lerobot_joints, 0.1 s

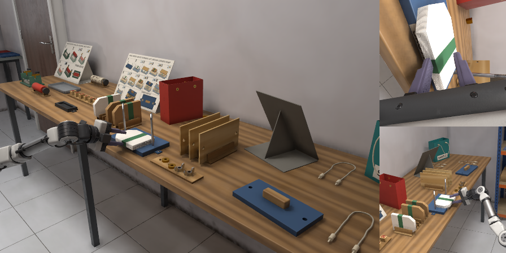R joints -62 47 99 138 0 -72 38, 726 -151 54, 89 -25 -39, 37 -10 92, 37. Torso joints 555. Base. Camera -130 -950 550, 81 46 -37, 49 -87 -1
{"j1.pos": -61.7, "j2.pos": 47.0, "j3.pos": 99.1, "j4.pos": 137.9, "j5.pos": 0.0, "j6.pos": -72.3, "j7.pos": 38.4, "grip.pos": 33, "t1.pos": 554.8, "forward.pos": 0.0, "left.pos": 0.0, "turn_left.pos": 0.0}

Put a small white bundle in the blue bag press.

{"j1.pos": -61.3, "j2.pos": 47.0, "j3.pos": 98.6, "j4.pos": 137.3, "j5.pos": -0.3, "j6.pos": -71.9, "j7.pos": 38.4, "grip.pos": 33, "t1.pos": 554.8, "forward.pos": 0.3, "left.pos": 0.0, "turn_left.pos": 0.0}
